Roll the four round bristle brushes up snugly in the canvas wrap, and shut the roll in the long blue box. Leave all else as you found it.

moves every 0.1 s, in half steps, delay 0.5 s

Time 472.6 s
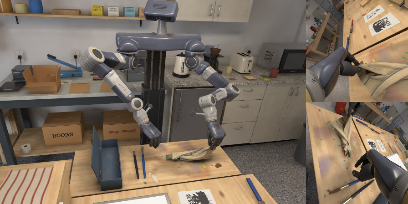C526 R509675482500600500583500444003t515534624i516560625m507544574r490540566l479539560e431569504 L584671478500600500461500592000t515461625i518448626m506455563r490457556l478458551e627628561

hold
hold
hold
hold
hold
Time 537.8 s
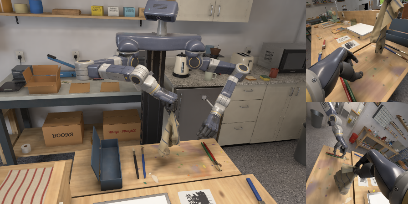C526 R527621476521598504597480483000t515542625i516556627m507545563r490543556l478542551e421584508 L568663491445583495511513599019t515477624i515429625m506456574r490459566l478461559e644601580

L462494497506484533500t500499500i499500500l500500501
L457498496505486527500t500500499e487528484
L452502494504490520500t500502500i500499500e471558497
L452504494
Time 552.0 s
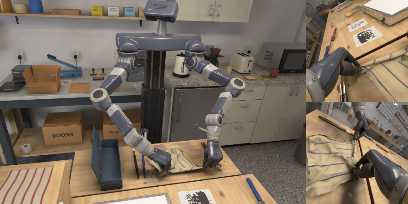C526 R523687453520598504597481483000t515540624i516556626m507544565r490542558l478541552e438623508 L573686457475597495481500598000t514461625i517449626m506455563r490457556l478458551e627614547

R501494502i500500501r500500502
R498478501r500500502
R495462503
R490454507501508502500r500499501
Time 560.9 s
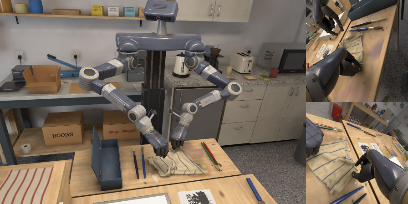C526 R517672461509600501582493444010t515529624i515565626m506543574r490540566l479539560e425594506 L540690499499600499553502584000t515461625i517447626m507456566r490459559l479460553e626622552

R494500528499478503500 L538498525502528499500m500499499e529422494
R491504539497468504500t500499500i500501499 L540500524502530499500e522410486
R489504544497464504500 L539500522500530500500
R489502544497462504500i500501500 L539502522500530500500
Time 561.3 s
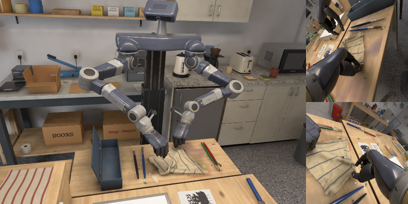C526 R517672461509600501582493444010t515529624i515565626m506543574r490540566l479539560e425594506 L544688502499600499558501582000t515461625i517447626m507456563r490458556l478459551e630617555

R490504546497462504500t500499500 L540502524502532499500
R492504536499470503500e495514507 L533500519502524499500
R496500518 L517498507500512500500e482450475
Le498490496
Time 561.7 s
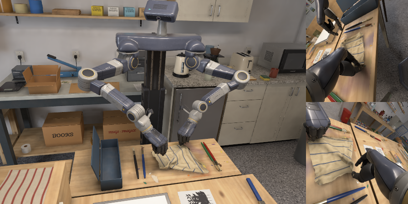C526 R516673467506600501591495459010t515529624i516565625m506543574r490540566l479539560e423596507 L552688507500600499572501569000t515461625i517447626m506455563r490457556l478458551e635604554

Le505508506
Le510522515
Le518532525
Le520542534
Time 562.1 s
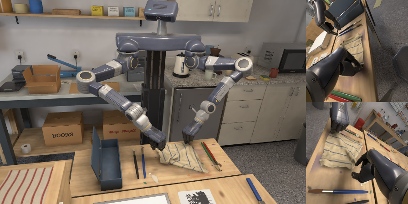C526 R514674475504600501598496482012t515528624i516566626m506543574r490540566l479539560e420600510 L560688511500600499584500554000t515461625i517447626m506455562r490457556l478458551e633583546

R499500503 Le521554543
Le519568553
Le514572556
Le507574555
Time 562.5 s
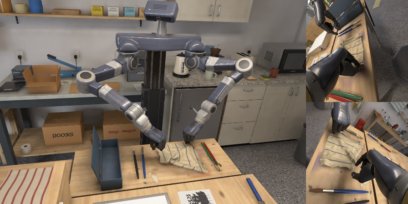C526 R514673475504600502598497482012t515527624i516566626m506543574r490540566l479539560e420600510 L560688511500600500584500554000t515461625i517447626m506455562r490457556l478458551e635586550

Le498578556
Le491578557
Le483578554
R500500504498498501500i499501500 L502498504e477574551
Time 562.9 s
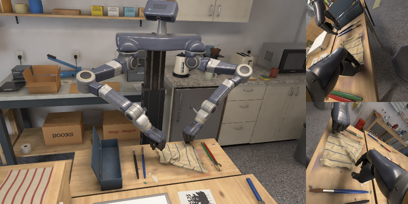C526 R514674475504600502598497482012t515527624i516566626m506543574r490540566l479539560e420600510 L560688511500600500584500554000t515461625i517447626m506455562r490457556l478458551e639596558

R496502518499484503500 L515500510502512499500e490534532
R492502536497470504500t500499500 L529500516502522499500
R491502543497466504500i500501500 L525500514499518498500
R491504543497466504500
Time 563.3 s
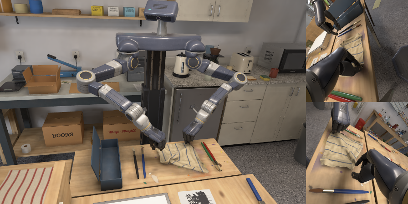C526 R514674475504600502598497482012t515527624i516566626m506543574r490540566l479539560e420600510 L560688511500600500585501553000t515461625i517447626m506455562r490457556l478458551e639612571

R493502529499476503500
hold
hold
hold
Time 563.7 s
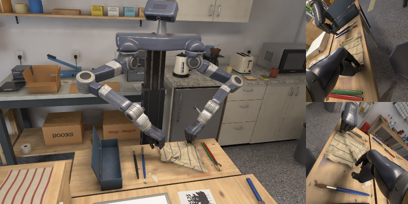C526 R513674481501600500600499500013t515527624i515566626m506543574r490540566l479539560e420602511 L564688513500600500590500544000t515461625i517447626m506455562r490457556l478458551e637620580

hold
hold
R501500502
hold
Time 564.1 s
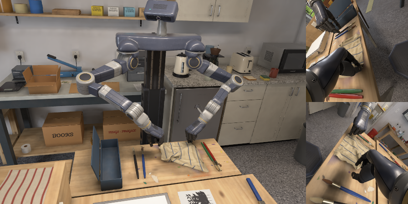C526 R512675484500600500599500510013t515527624i515567626m506543574r490540566l479539560e419603512 L564688513500600500590500543000t515461625i517447626m506455562r490457556l478458551e637619579

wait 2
R505504513500520500500
R509508525500540500500e491470500
R510508531498546501500
R508510532499546498500e496482500
R511510533501546497500e489534517
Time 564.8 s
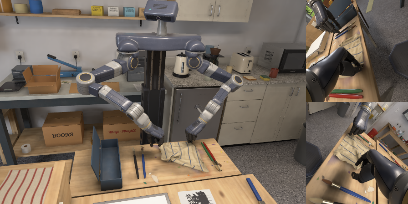C526 R512675484500600500599500510013t515527624i515567626m506543574r490540566l479539560e420603512 L564688513500600500590500544000t515461625i517447626m506455562r490457556l478458551e637619579

R511510533499546498500t500499500i500501500e486578534
R511510530497546499500e493596542
R510510527498548501500
R510508527500548500500
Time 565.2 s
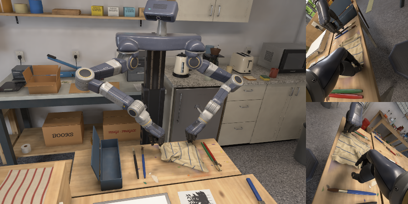C526 R514677489499600499599501483013t515527624i515567626m506543574r490540566l479539560e419597511 L564688513500600500590500544000t515461625i517447626m506455562r490457556l478458551e637619579

R510508528499546498500
R510510528498546501500
R510512528498546501500
R510512528498546501500
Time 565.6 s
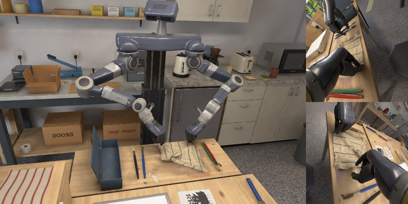C526 R516680496500600500585500447014t515526624i516567626m506543574r490540566l479539560e417616520 L564688513500600500590500544000t515461625i517447626m506455562r490457556l478458551e637619579

R508512528498544501500
R507520521500532500500
R503528514500518500500
R501530506e508506503
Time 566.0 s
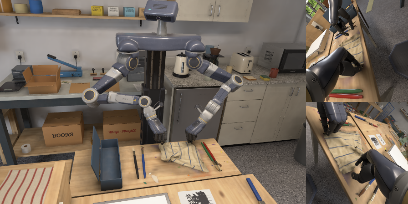C526 R518681502501600499564499423014t515526624i516567626m506543574r490540566l479539560e421631528 L564688513500600500590500544000t515461625i517447626m506455562r490457556l478458551e637619579

R499528503500502500500t500504500i500495500e501500497
R498516501
Rt500504500i500494500
Rt500504500i500494500
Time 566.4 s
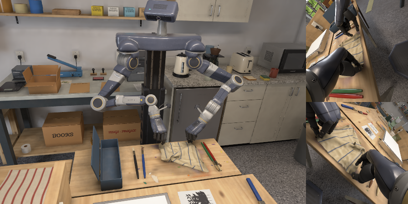C526 R520685506501600499540499409015t515526624i516567626m506543574r490540566l479539560e430644536 L564688513500600500590500544000t515461625i517447626m506455562r490457556l478458551e637619579

Ri500494500
Rt500504500i500494500
Rt500504500i501494500
Rt500504500i501494499
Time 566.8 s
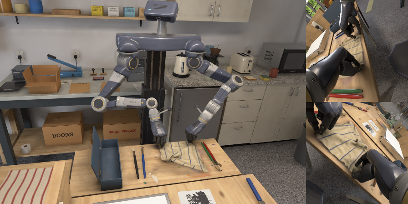C526 R520690507501600499538499408009t515529624i516564626m506543574r490540566l479539560e431645537 L564688513500600500590500544000t515461625i517447626m506455562r490457556l478458551e637620579

Rt500504500i501493499
Rt500504500i501494499
Rt500504500
Rt500505500i501496499
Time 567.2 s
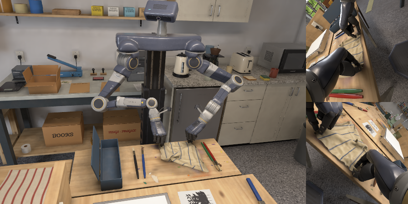C526 R520690507501600499539499408002t515533624i516557626m506543574r490540566l479539560e431645537 L564688513500600500590500544000t515461625i517447626m506455562r490457556l478458551e638620579

Rt500506500
Rt500507500
Rt500506498
Rt501511496i501491497m501500499r500500499l500501499
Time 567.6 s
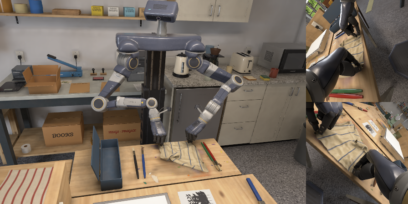C526 R520690507501600499539499408000t515536625i517551626m506543574r490540566l479539560e431645537 L564688513500600500590500544000t515461625i517447626m506455562r490457556l478458551e638620579

Rt502515494i502486495m501500497r500500497l501500497
Rt502516494i502486494
Ri502487495m500500497r500500497l501500497
Rm500500497r500500497l501500497
